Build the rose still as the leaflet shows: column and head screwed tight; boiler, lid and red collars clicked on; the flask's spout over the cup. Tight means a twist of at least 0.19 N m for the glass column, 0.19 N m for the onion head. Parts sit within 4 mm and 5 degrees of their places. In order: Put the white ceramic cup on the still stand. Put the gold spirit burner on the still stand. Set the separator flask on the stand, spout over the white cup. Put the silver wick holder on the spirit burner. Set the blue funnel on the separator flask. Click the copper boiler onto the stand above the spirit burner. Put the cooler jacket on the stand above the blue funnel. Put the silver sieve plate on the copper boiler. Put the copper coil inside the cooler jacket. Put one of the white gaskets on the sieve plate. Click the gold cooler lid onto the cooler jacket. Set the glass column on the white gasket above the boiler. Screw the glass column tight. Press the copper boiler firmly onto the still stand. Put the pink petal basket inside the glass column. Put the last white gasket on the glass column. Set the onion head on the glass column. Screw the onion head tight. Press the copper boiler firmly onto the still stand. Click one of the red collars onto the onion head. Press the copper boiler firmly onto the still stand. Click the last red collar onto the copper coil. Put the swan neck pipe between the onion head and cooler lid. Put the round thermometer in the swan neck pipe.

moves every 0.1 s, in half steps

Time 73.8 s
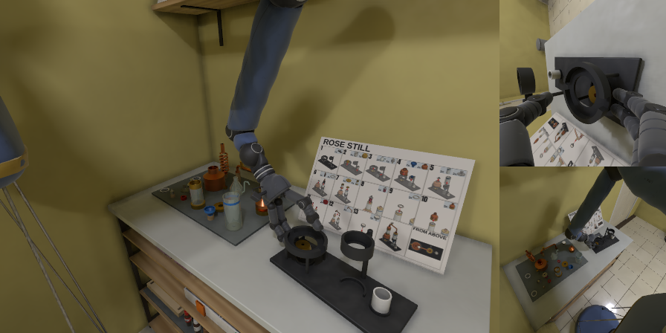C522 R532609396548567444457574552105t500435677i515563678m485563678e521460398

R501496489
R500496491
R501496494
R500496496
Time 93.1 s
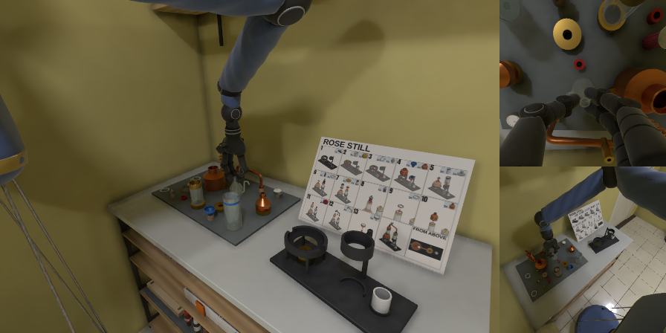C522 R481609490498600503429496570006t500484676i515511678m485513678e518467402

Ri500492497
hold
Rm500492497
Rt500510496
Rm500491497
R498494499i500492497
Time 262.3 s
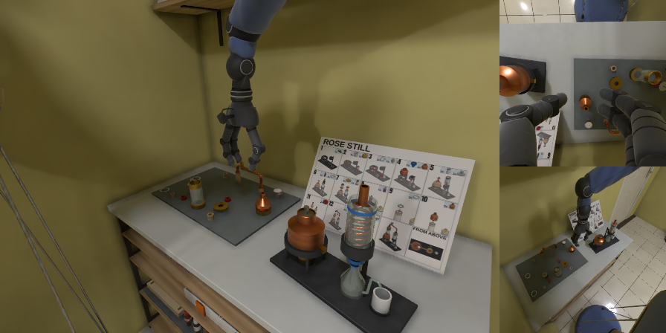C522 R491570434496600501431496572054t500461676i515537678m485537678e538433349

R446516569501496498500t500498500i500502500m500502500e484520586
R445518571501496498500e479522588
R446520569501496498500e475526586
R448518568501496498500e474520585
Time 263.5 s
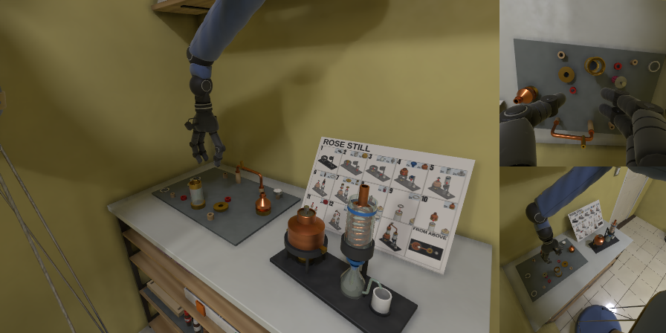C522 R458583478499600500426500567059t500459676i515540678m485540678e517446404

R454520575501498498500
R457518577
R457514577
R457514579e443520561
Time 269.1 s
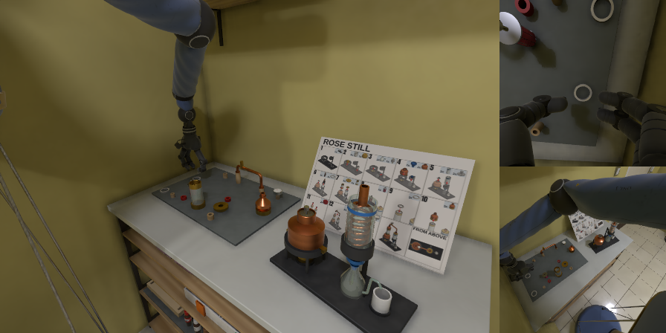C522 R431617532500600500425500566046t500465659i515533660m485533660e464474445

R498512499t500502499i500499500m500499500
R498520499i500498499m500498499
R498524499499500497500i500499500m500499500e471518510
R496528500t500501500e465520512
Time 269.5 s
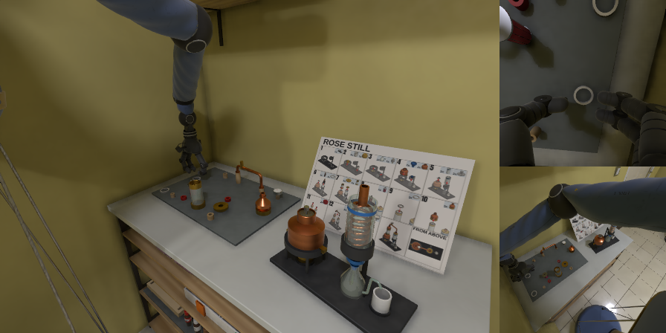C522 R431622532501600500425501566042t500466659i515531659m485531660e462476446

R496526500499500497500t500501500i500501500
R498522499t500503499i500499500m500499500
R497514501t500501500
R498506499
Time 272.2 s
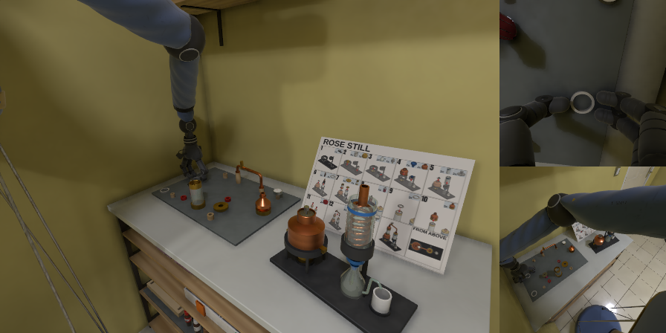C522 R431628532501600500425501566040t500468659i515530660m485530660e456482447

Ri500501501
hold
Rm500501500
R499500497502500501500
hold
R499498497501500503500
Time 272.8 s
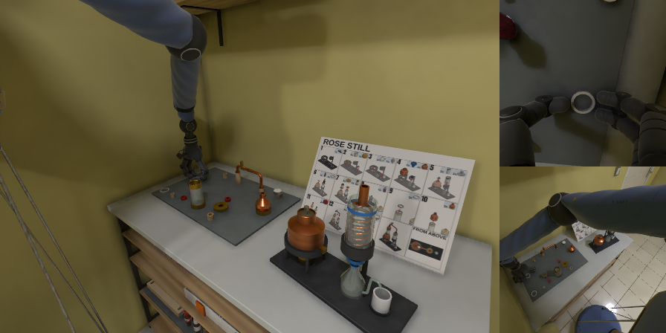C522 R431629532501600500425500566040t500468659i515531660m485531660e457482446

hold
R496500498
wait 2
Rt500504500i500496500m500496500
Rt500505500i500495500m500495500
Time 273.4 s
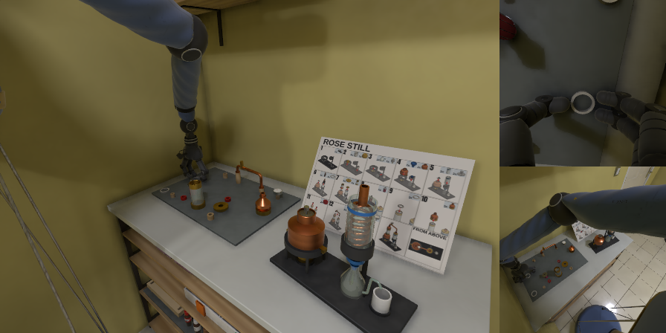C522 R431629532500600500425499566039t500469659i515530660m485530660e458482446

Rt500505500
Rt500503500i500495500m500495500
Rt500502500i500495500m500496500
Rt500499500m500500501
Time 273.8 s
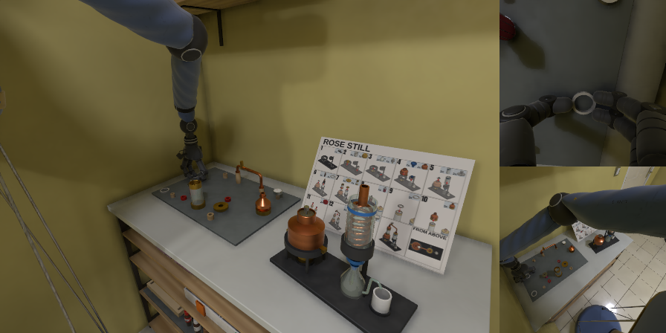C522 R431629532500600500425500566029t500473659i515524660m485525660e458482446

Ri500500499
Rt500501498i500499499m500499499
hold
R498500499t500503499i500497499m500497499
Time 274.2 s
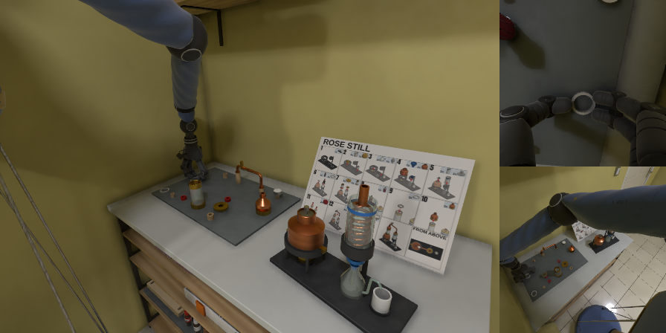C522 R431629532500600500425500566029t500473658i515524659m485525659e458482446

hold
Ri500497500
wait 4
R500498500
R500496500
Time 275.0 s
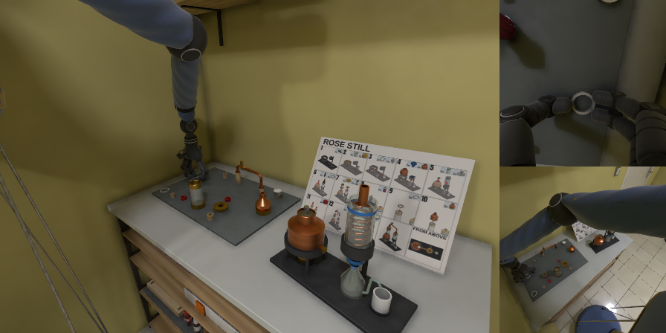C522 R431629532500600500425500566029t500473658i515524660m485525660e458482446

R498492499
R496488498
R499482497
R499480497
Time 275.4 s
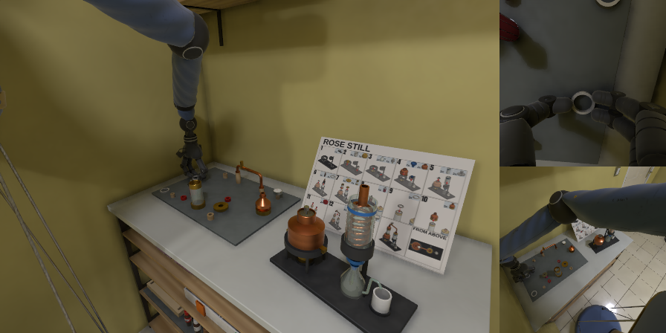C522 R431626532500600501425500566029t500473658i515523660m485524660e459481446

R499480497
R497482496
R498480499
R498482499
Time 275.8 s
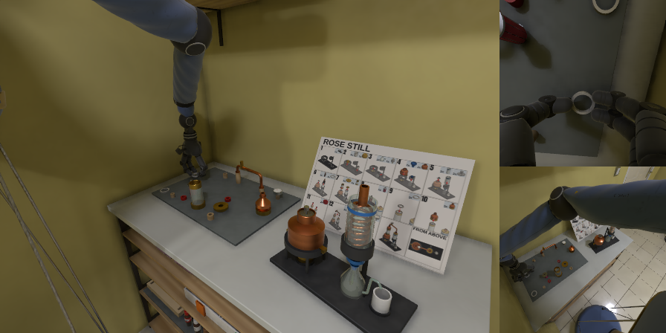C522 R431623532500600501425500566029t500473658i515523660m485524660e461478445

R498484499
R498486499i500497498
R498488499
R498490499
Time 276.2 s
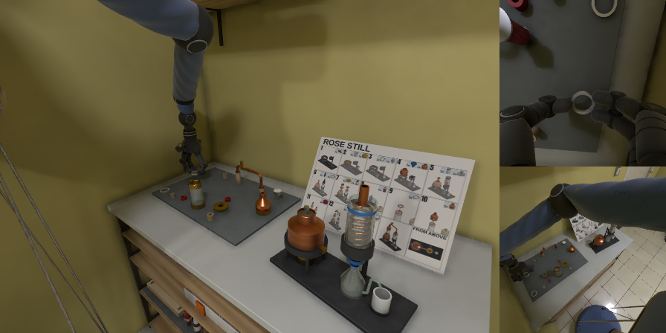C522 R431620532500600500425500566029t500473658i515523660m485524660e463477445

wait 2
R496498498
hold
R498496499
R502486496
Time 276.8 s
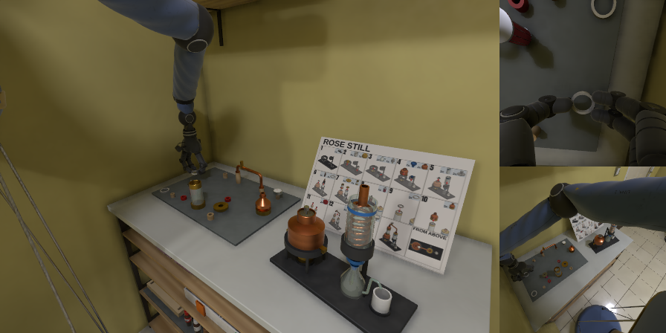C522 R431620532500600500425500566029t500473658i515523660m485524660e463476445

R504472491
R509456487500502500500
R512444484e533462492
R516434477500502500500
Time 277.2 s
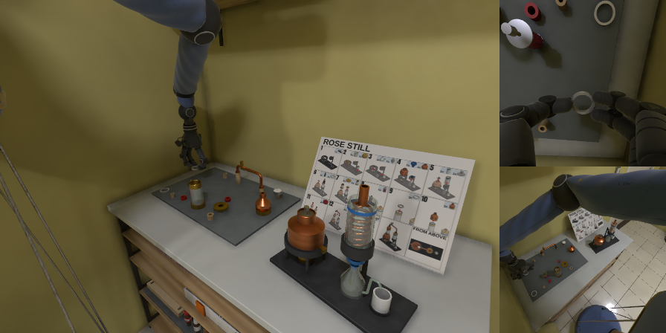C522 R433612530500600501426499567029t500473658i515523660m485524660e469470443

R520428468
R527430460498502499500
R533434452
R541446444497502501500e564460460
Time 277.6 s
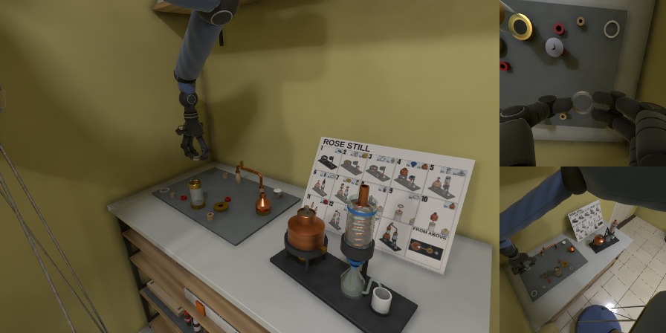C522 R438597522501600501427500568029t500473658i515523660m485524660e483460437

R550454440499504502500e567464455
R552460436
R553460433498502499500
R552466430
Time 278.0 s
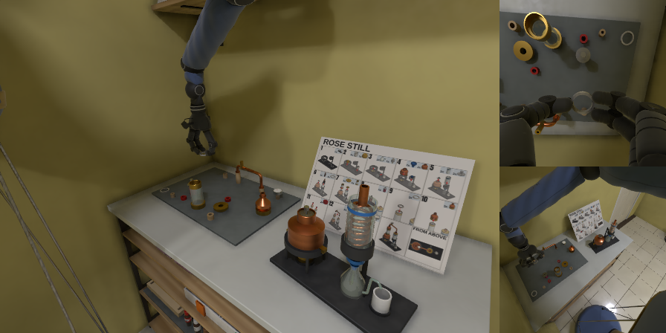C522 R450588508501600501428499569029t500473658i515523660m485524660e498452425

R552468432497502501500e558474442
R550472431497504501500e554476440
R547476427e553480437
R548482426500502500500e553486433
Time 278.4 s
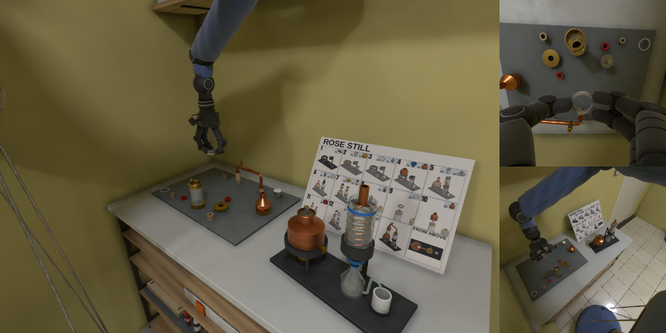C522 R461583493501600501429500571029t500473658i515523660m485524660e511446412

R551488425500502500500e551490429
R550488426497504501500e545490431
R550490426e541492431
R552492426498502499500e542494425
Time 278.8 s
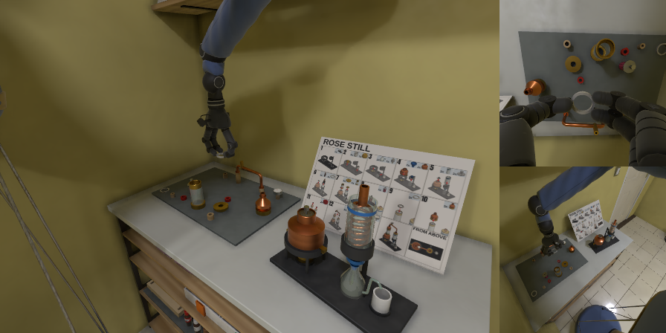C522 R472581477500600501431500572029t500473658i515523660m485524660e522444396

R554490426500502500500e541488422
R550494422e538488423
R548488426498502499500
R547490427498504499500
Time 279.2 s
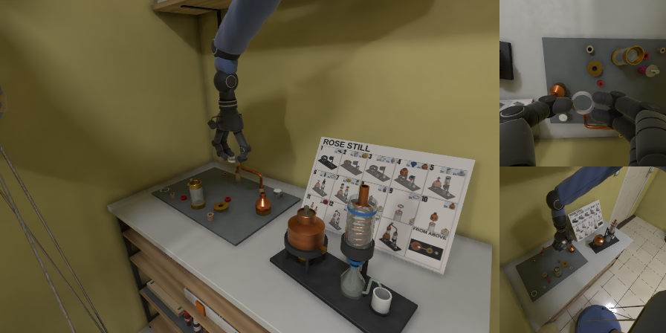C522 R484579461500600501432500573029t500473658i515523660m485524660e530441379

R550490426
R552492426e526492415
R552490427500502500500e523486418
R550492426500504500500e519488416
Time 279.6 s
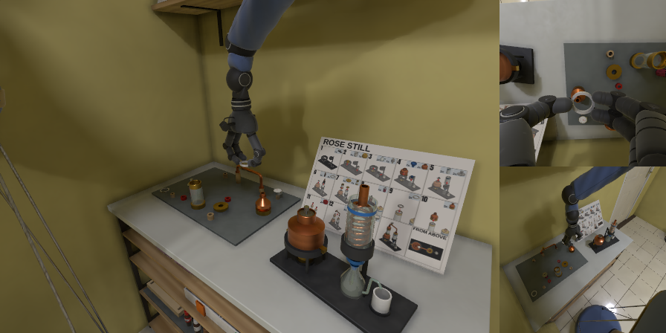C522 R496577445501600501433500574029t500473658i515523660m485524660e536438361

R549496424e519496411
R552490423498504499500e517490408
R549494419
R552486423
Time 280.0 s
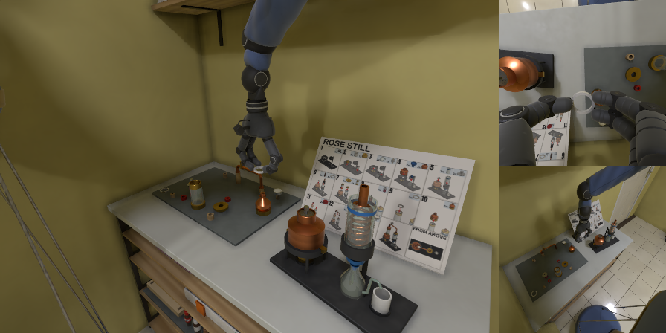C522 R507576429501600501435500576029t500473658i515523660m485524660e539436341

R550496422498502499500e507496410
R551492425500504500500e503488412
R549490428
R550494426498502499500
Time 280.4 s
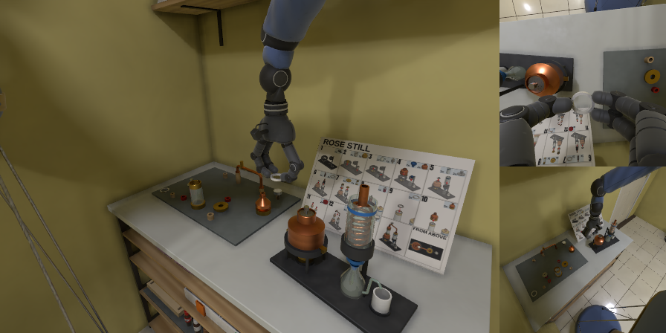C522 R518576412500600501436499577029t500473658i515523659m485524660e540434322

R552498427498502499500
R545504431e493502428
R540508437500502500500e492500436
R533512452
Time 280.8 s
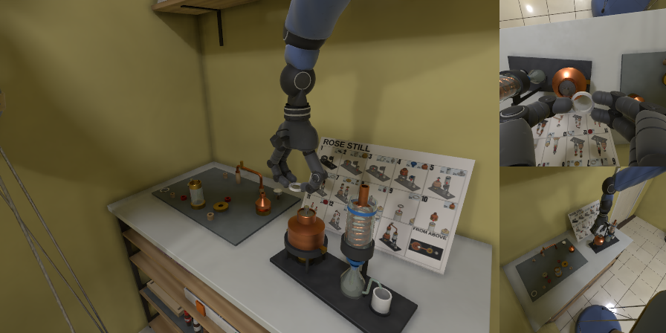C522 R529577397500600501437500578028t500473658i515523659m485524660e539434306

R527516464498502499500
R516522477498502499500
R507524486
R502526492e498526490
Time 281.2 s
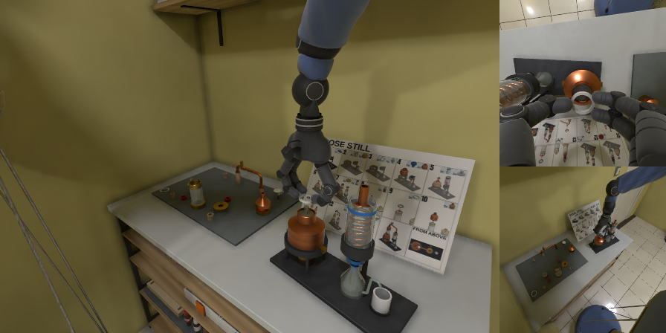C522 R533582392500600500438500578028t500473658i515523659m485524660e538436302

R499526497501500498500e497534487
R496524498
R497518501
R497514501
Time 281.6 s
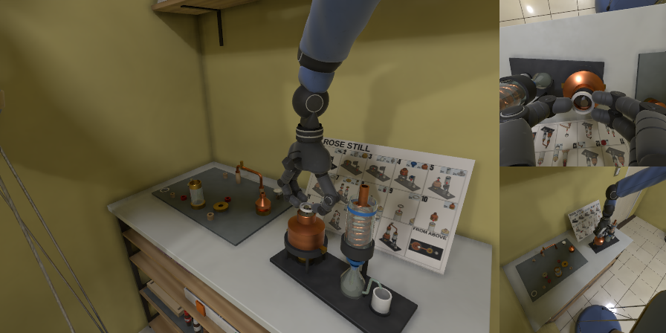C522 R533587391501600500438500578028t500473658i515523659m485524660e538441302

R497508501
hold
hold
hold
hold
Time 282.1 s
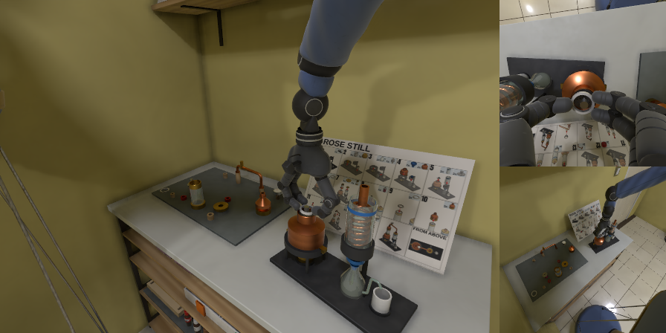C522 R533589391501600500438500578028t500473658i515523659m485524660e538442302

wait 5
R497498501
R496500503
R495502502
R495502502
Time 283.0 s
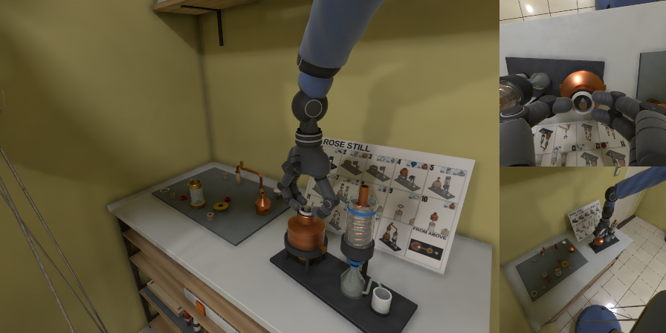C522 R533590392501600500438500578028t500473658i515523659m485524660e538442302

R496502500502500501500
R497500501
R498500499
R497502501
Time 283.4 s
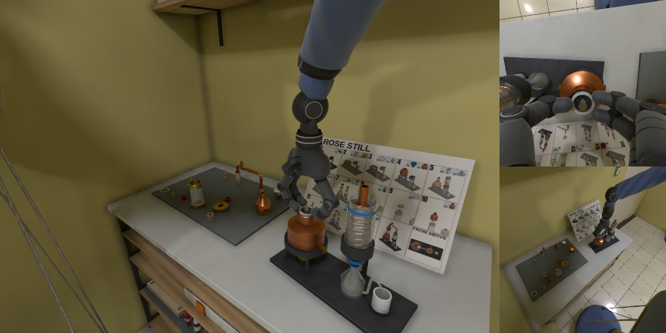C522 R533590392500600501438499578029t500473658i515523659m485524659e538443302

R497496501
Ri500496499m500499501
hold
hold
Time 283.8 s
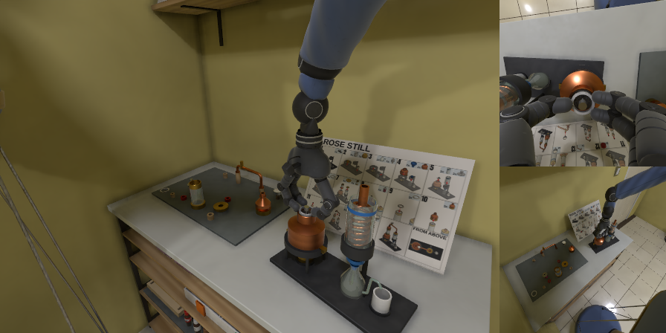C522 R533590392500600501438499578028t500473658i515523660m485524660e538443302

hold
hold
Ri500497498
R496496498i500498499
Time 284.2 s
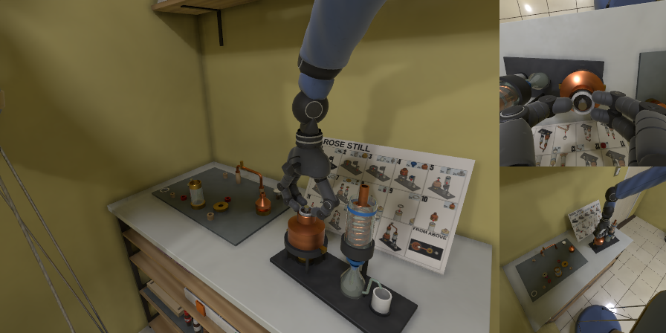C522 R533590392500600501438499578028t500473658i515523660m485524660e538443302

hold
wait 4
Rt500501500i500499500
Rt500499500i500499500m500499500
Rt500498500i500502500m500502500
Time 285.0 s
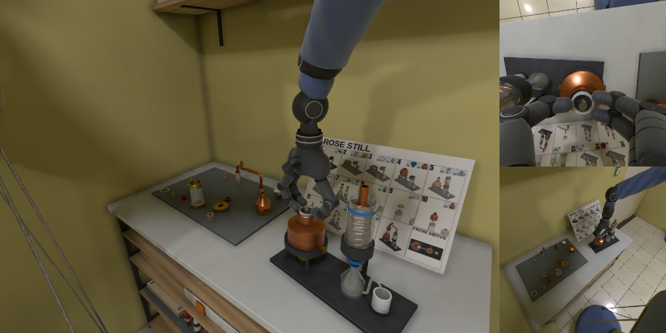C522 R533590392500600501438499578028t500472659i515523660m485523660e538443302

Rt500497500i500503500m500503500
Rt500496500i500505500m500505500
Rt500495500i500507500m500507500
Rt500497500
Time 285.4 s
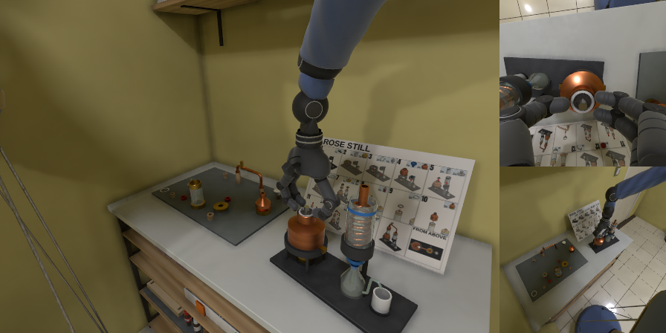C522 R533590392500600501438499578039t500468658i515529660m485529661e538443302

hold
hold
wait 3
R501492503
R505486509
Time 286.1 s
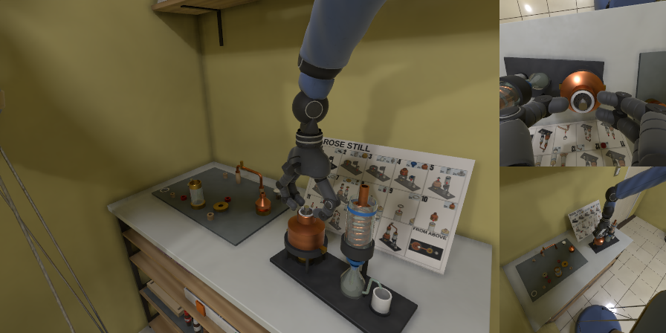C522 R533590392500600501438499578042t500467659i515531660m485532661e538442302

R508486524
R506490537
R499494542
R490498538498500499500
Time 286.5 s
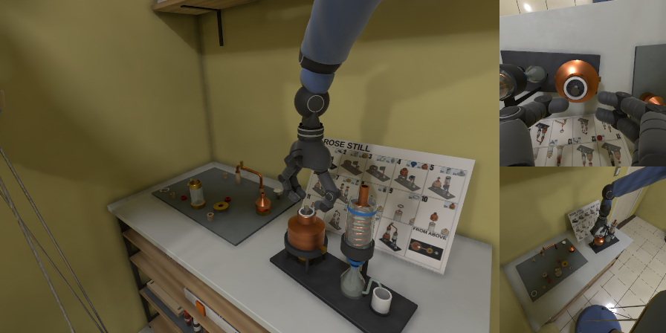C522 R535588399500600501438499578042t500467659i515531660m485532661e538442308

R486500524
R488500512
hold
hold
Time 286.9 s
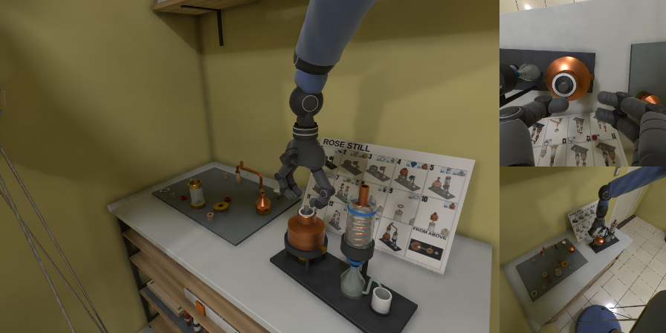C522 R533589402500600500438500578042t500467659i515531660m485532661e539443311

hold
hold
R496498500
hold
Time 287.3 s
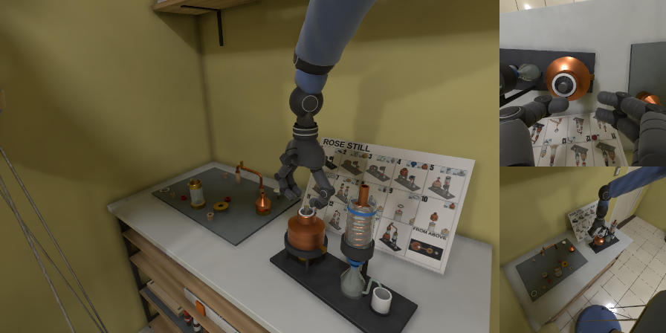C522 R533589402500600500438500578042t500467659i515531660m485532661e539443311

R495500497
R495502497
R495502497
R496500498
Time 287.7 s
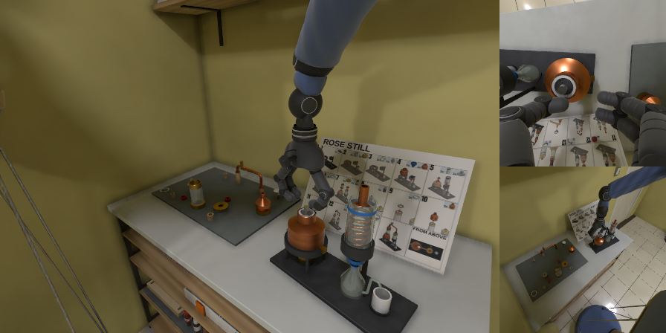C522 R532590401500600501438500578042t500467659i515531660m485532661e539444311

R496500498
R495500497
hold
R496498500
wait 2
